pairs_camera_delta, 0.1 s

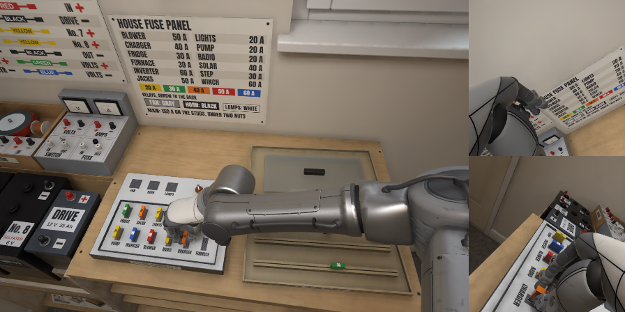R -121 200 684, -5 67 74, -99 -13 5, 2, tips 17 42 134, 25 60 136, 7 61 135, -12 47 60. L -244 -269 359, 3 65 76, -2 76 -65, 104, tips 9 10 133, 25 -112 135, 7 -113 135, -11 -113 131. Base. Camera 711, -3 -65 -76

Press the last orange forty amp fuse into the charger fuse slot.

R: position x=+0 y=+2 z=+2 rotation rx=+0.0 ry=+0.0 rz=+0.0 grip=-2 thumb thumb_x=-1 thumb_y=+16 thumb_z=-5 index index_x=-2 index_y=-9 index_z=-3 middle middle_x=-1 middle_y=-6 middle_z=-3 ring ring_x=+0 ring_y=-1 ring_z=+0 | L: position x=+0 y=+0 z=+0 | base forward=+0 left=+0 turn_left=+0.0
